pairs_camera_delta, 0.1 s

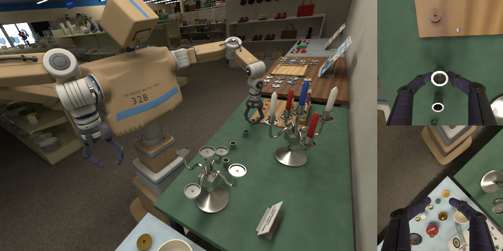R -254 120 581, 13 84 53, 98 -18 5, 36, tips 0 -27 146, 0 26 146. L 381 -24 1073, 13 84 53, 82 21 -53, 23, tips 0 20 146, 0 -20 146. Base. Camera 637, -12 -84 -53

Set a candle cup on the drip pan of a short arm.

R: position x=+0 y=+0 z=+0 index index_x=+0 index_y=+1 index_z=+0 | L: position x=-6 y=-21 z=-17 rotation rx=-0.2 ry=-1.3 rz=-0.7 grip=-15 thumb thumb_x=+0 thumb_y=-17 thumb_z=-7 index index_x=+0 index_y=+25 index_z=-11
